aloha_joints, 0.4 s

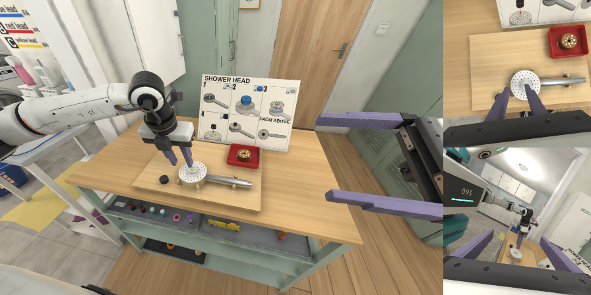R joints 31 36 -4 115 -57 78 -60, 380 -88 296, -7 100 -7, 94 9 34, 128. L joints 88 58 -79 118 -99 92 66, 458 254 99, 23 1 -97, 14 -99 2, 44. Torso joints 303. Camera 151 25 462, 73 22 -64, 29 -96 0
[1.530, 1.019, -1.377, 2.051, -1.725, 1.613, 1.154, 0.34, 0.546, 0.629, -0.063, 2.005, -0.999, 1.369, -1.046, 1.00, 0.303]

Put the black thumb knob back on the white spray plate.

[1.514, 1.092, -1.362, 1.997, -1.630, 1.673, 1.298, 0.34, 0.546, 0.629, -0.063, 2.005, -0.999, 1.369, -1.046, 1.00, 0.303]
